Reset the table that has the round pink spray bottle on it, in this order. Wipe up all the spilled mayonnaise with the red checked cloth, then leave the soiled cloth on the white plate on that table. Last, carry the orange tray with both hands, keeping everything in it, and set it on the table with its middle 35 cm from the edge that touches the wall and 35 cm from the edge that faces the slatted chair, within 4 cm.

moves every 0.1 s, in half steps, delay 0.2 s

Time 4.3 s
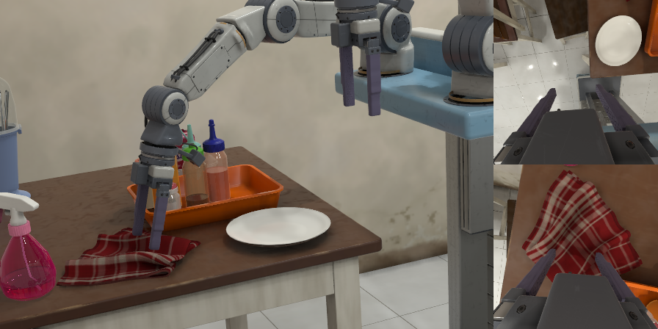C516 R437634603476596487453500588080e503543656 L537574580500600500466500594080e589475618

R493520497498498501500
R497514499498498501490
R500514500500500500490
R500508500500500500490
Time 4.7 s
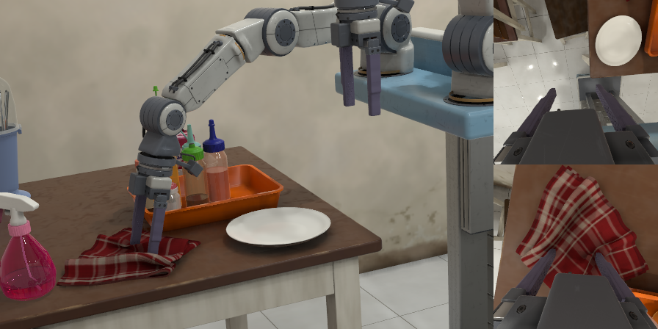C516 R436638603476596487453500588080e502548655 L537574580500600500466500594080e589475618

R502510499500500500490
R503510501499500498490
R503510501499500498490
R503508501499500498490
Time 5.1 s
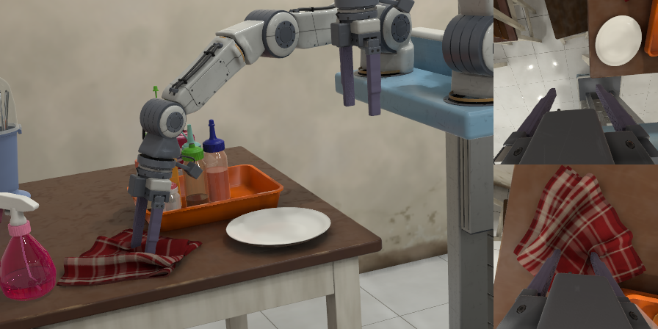C516 R435639603475596487453499588060e502549655 L537574580500600500466500594080e589475618

R504508500499500498490
R504506500499500498490
R503506498499500498490
R503504498499500498490
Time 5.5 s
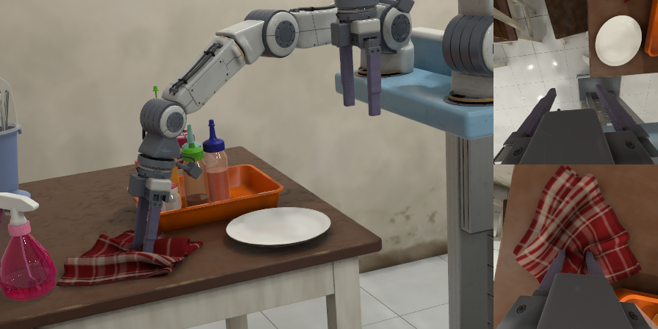C516 R435639603475596487453499588041e502549655 L537574580500600500466500594080e589475618

R502504499499500498490
R503504501499500498490
R503504501500500500490
R503504501500500500494
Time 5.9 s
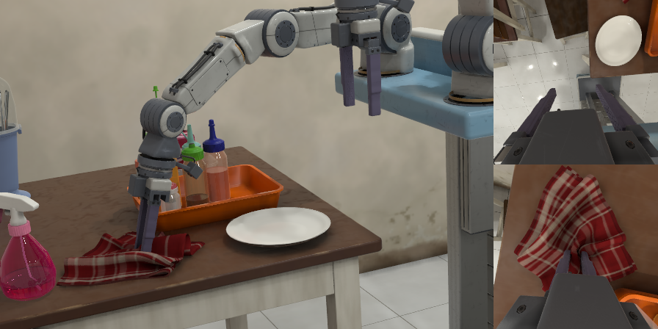C516 R435639603475596487453500588021e502549655 L537574580500600500466500594080e589475618

R503494501500500500494
R504482500
R508460502
R512436504
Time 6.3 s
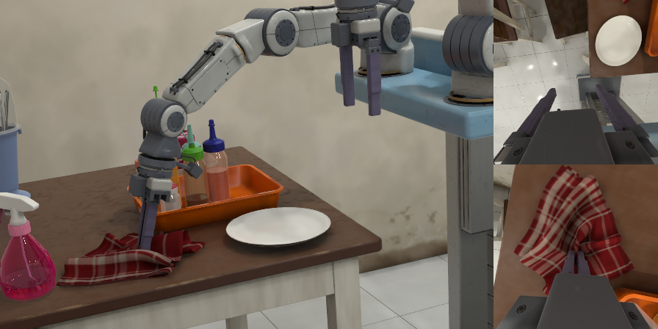C516 R435639603475596487453500588005e502548655 L537574580500600500466500594080e589475618

R519414507500500500490
R525400510
R534388512
R537382514
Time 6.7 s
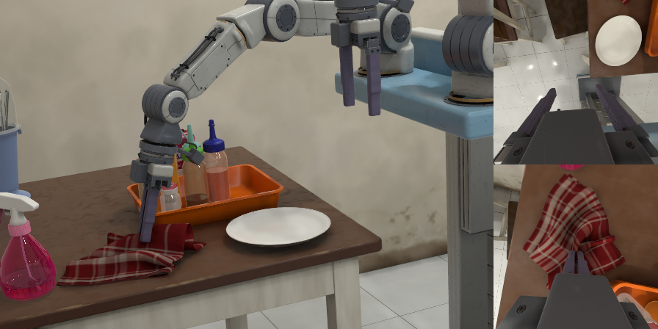C516 R437630603475596487453500588004e504539656 L537574580500600500466500594080e589475618

R537384514
R535396514
R526420512
R519444507
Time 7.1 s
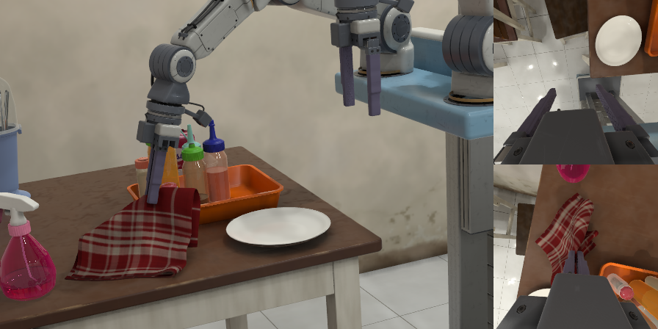C516 R442612605475596487453500588004e509523659 L537574580500600500466500594080e589475618

R510468505
R506486501
hold
hold
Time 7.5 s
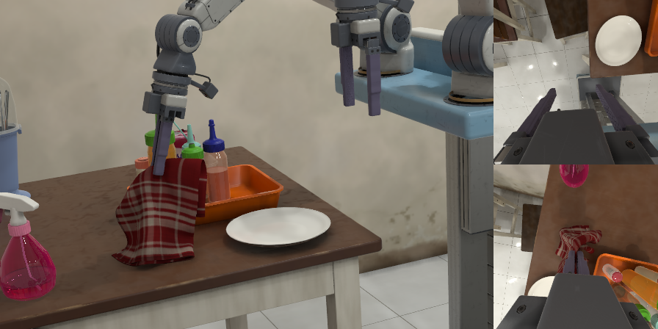C516 R446602607475596487453500588004e512514662 L537574580500600500466500594080e589475618

hold
hold
hold
R509492504501502497500
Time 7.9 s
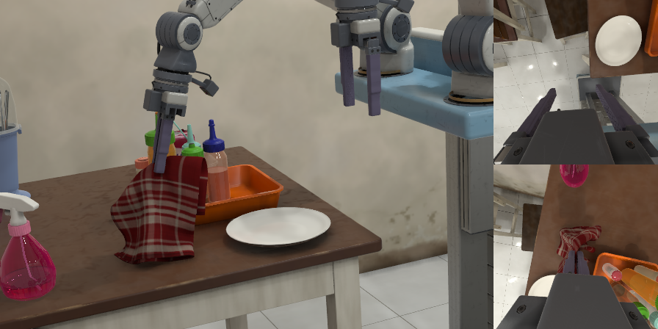C516 R446601607475596487453500588004e513514662 L537574580500600500466500594080e589475618

R523482509501504497500
R545464519503508493500
R569450530504512491500
R590440545506516487500
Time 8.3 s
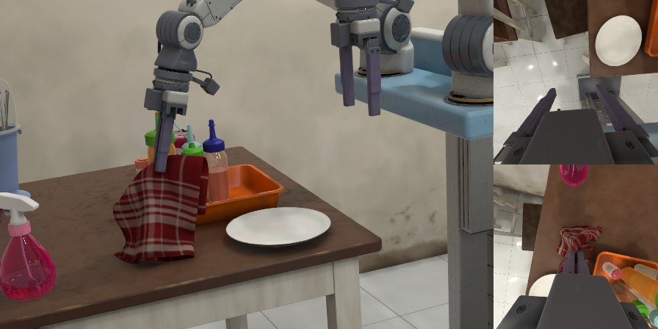C516 R447600607476596487454500589004e513513662 L537574580500600500466500594080e589475618

R604436560507518484500
R612442573507518484500
R614450584507516484500
R612462592507514484500
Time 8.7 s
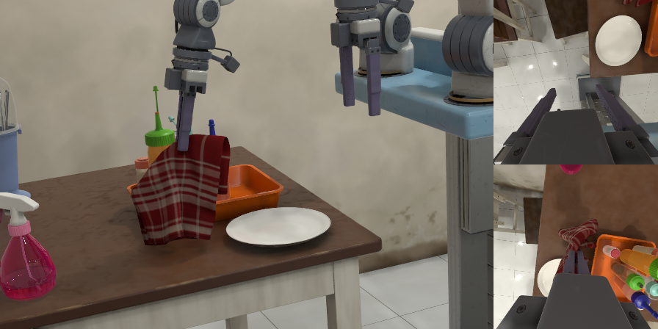C516 R460592613480598491460500592004e521502667 L537574580500600500466500594080e589475618

R611472601505512485500
R607482605505512485500
R603490610504512488500
R596494615504512488500
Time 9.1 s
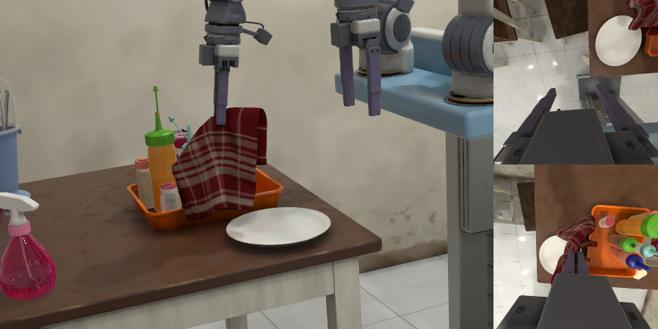C516 R477585627487599495468501595004e532489677 L537574580500600500466500594080e589475618

R588498622504510488500
R574498628504510488500
R558500636504510488500
R537502642503512489500
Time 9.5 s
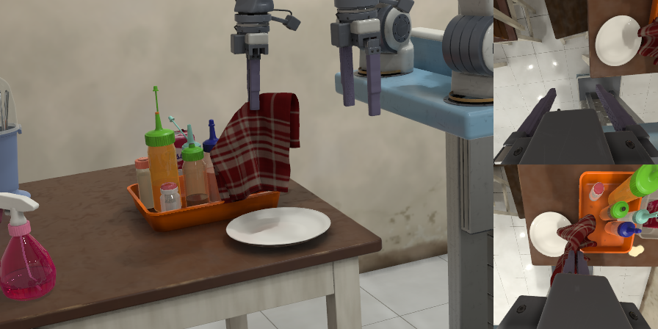C516 R493583645493600497474501597004e542480689 L537574580500600500466500594080e589475618

R518504645504512491500
R496508644502512492500
R476508643503510493500
R458510640502510496500
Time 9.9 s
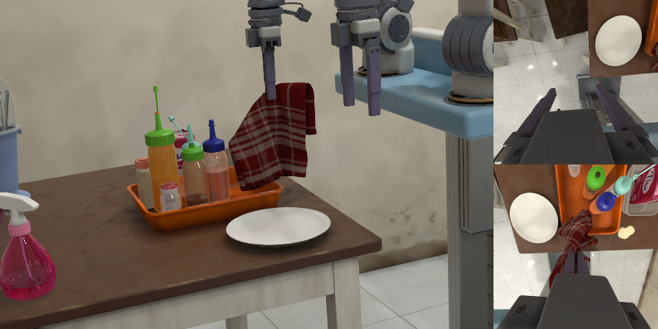C516 R500583667499600498480501598004e550477700 L537574580500600500466500594080e589475618

R446510636501508497500
R438512634502508499500
R434516631502508499500
R439532624502508499500
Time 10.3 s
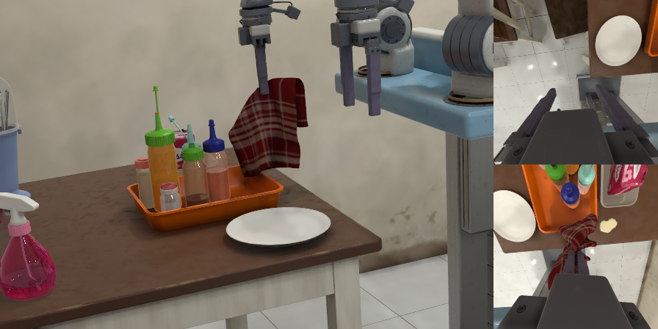C516 R496585689502600499485502599004e550476705 L537574580500600500466500594080e589475618

R446550610502508499500
R459576580
R472596553
R482610528
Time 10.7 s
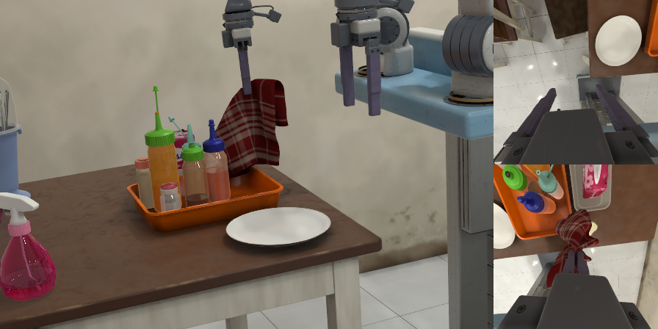C516 R486589708503600498489502599004e540478709 L537574580500600500466500594080e589475618

R491616513
R495618503
R498616501
R499606498
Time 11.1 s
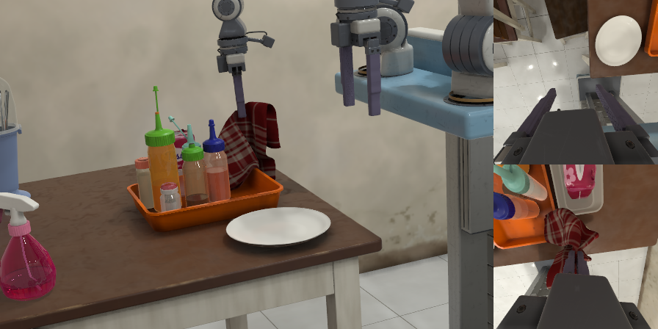C516 R482605715504600499490501600004e526484712 L537574580500600500466500594080e589475618

R500592500
R500574500
R500560500
R500552500
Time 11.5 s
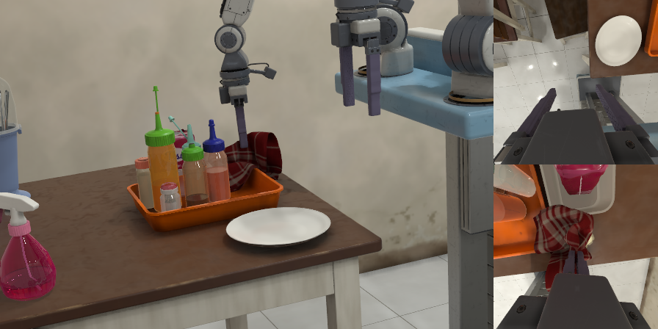C516 R482623715504600499490501600004e512493713 L537574580500600500466500594080e589475618

R500548500
R500544500
R500536500
R500524500
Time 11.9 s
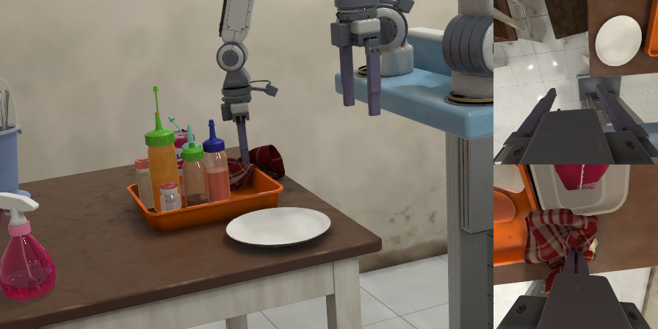C516 R482632715503600499490501600004e505499714 L537574580500600500466500594080e589475618

hold
hold
hold
hold
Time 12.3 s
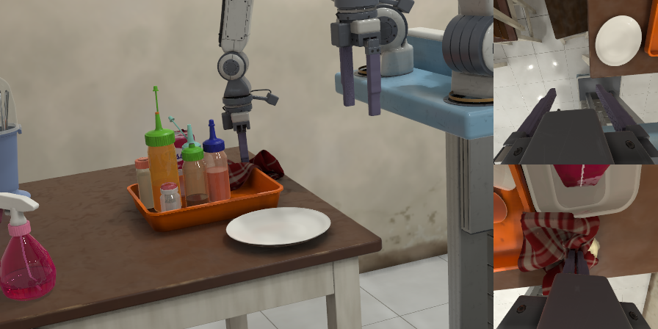C516 R482636715503600499490501600004e502503714 L537574580500600500466500594080e589475618

hold
hold
R499502506
R497504514
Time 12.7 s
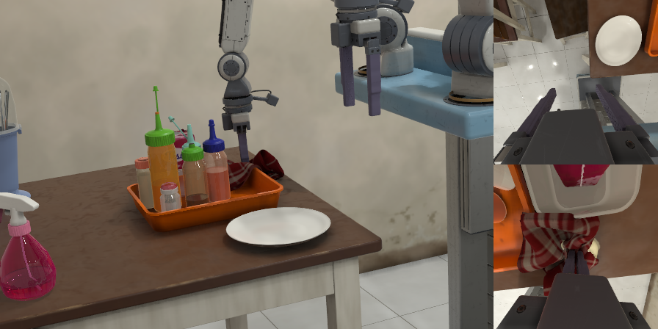C516 R482637715503600499490501600004e502503714 L537574580500600500466500594080e589475618

R493504523
R490504530
R488504534
R488504534
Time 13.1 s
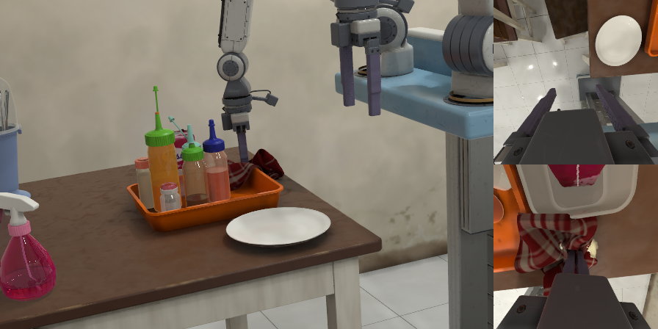C516 R482637716503600499490501600004e502503715 L537574580500600500466500594080e589475618

R486504535
R489504535
R487504536
R487504536
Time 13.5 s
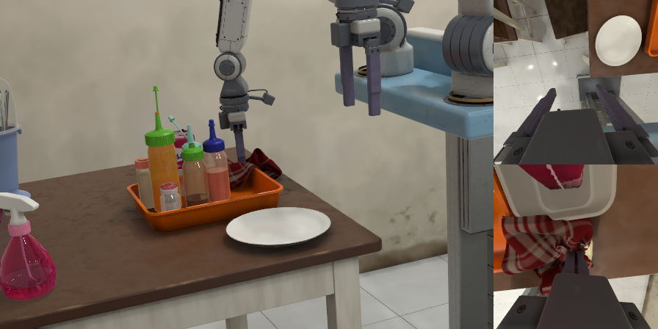C516 R480637722503600499490502600004e502504719 L537574580500600500466500594080e589475618

R487504536
R489506535
R489506535500502500500
R489506535
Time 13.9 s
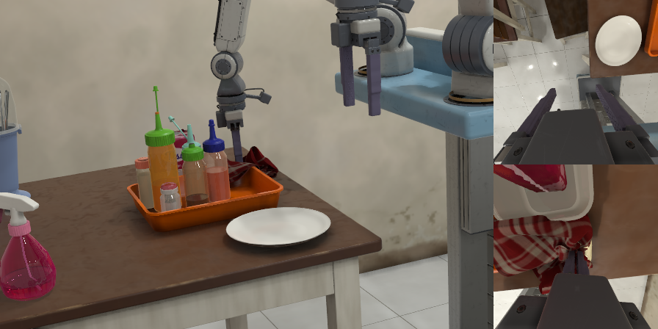C516 R478638727503600499490502600004e501505722 L537574580500600500466500594080e589475618

R487506536
R487506536
R488506538
R488506538
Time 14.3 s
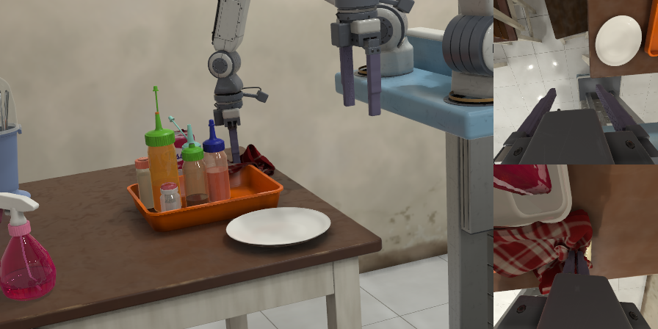C516 R476638732503600498491502600004e501506726 L537574580500600500466500594080e589475618

R488506538
R487506536
R487506536
R487506536
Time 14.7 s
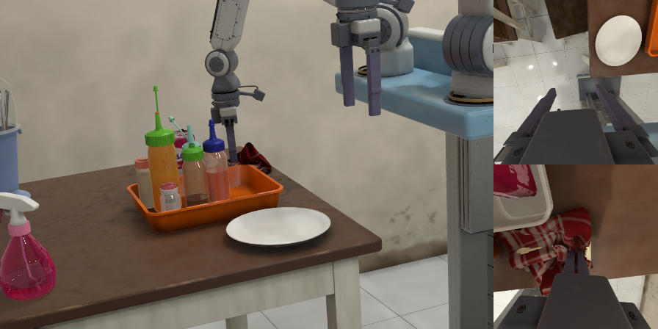C516 R474638738503600498491502600004e502508730 L537574580500600500466500594080e589475618

R490506537
R489506535
R489506535
R490506532
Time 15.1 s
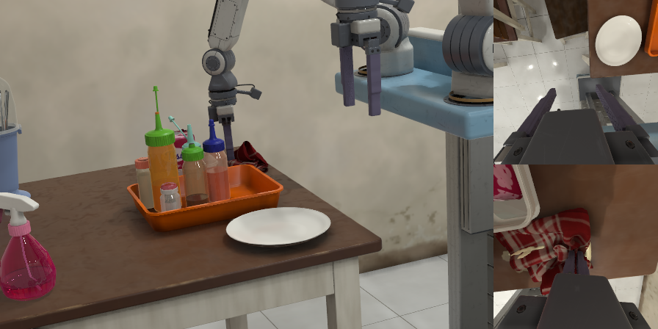C516 R472638744503600498491502600004e502509733 L537574580500600500466500594080e589475618

R493506526
hold
R498506508
R499506503501500497500
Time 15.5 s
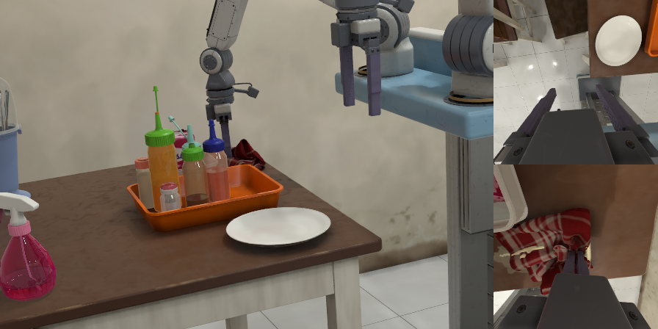C516 R470638749503600498491502600004e502510736 L537574580500600500466500594080e589475618

hold
hold
hold
hold
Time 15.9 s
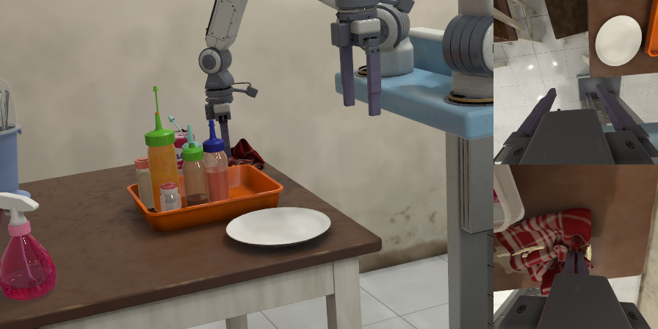C516 R470638750503600498491502600004e502511736 L537574580500600500466500594080e589475618

hold
hold
hold
hold
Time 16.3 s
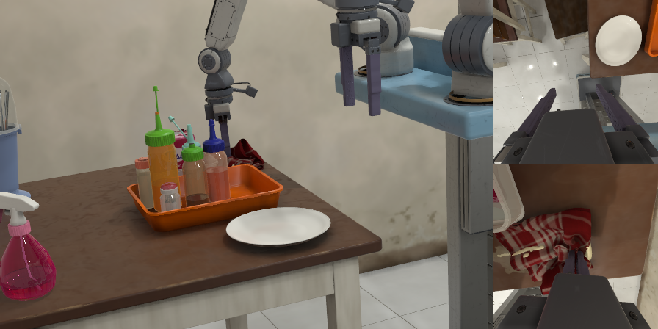C516 R470638749504600498491502600004e502511736 L537574580500600500466500594080e589475618

hold
hold
hold
hold
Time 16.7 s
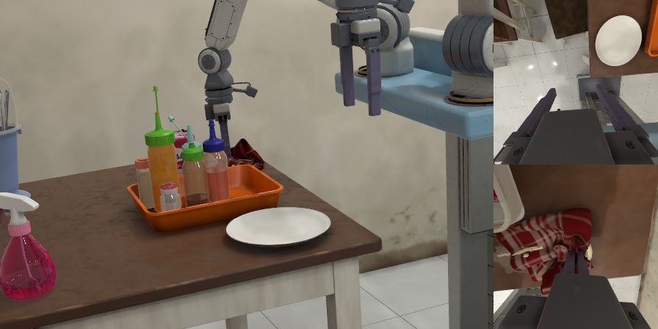C516 R470638749504600498491502600004e502511736 L537574580500600500466500594080e589475618

hold
hold
R500490500
R501478502
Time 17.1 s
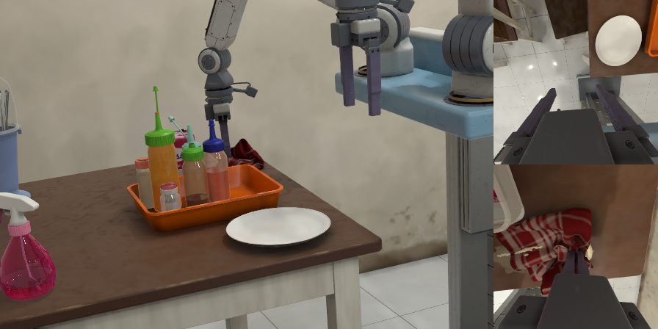C516 R470638749504600498491502600004e501511736 L537574580500600500466500594080e589475618

R501460502
R500444500
R502434499
R501430497
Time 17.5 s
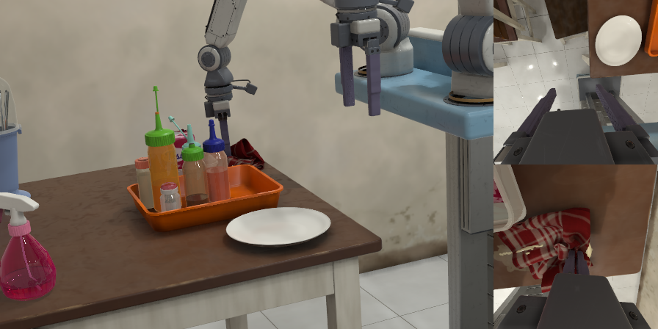C516 R470635750504600499491502600004e503509735 L537574580500600500466500594080e589475618

R502430499
R500430500
R500430500
R500428500
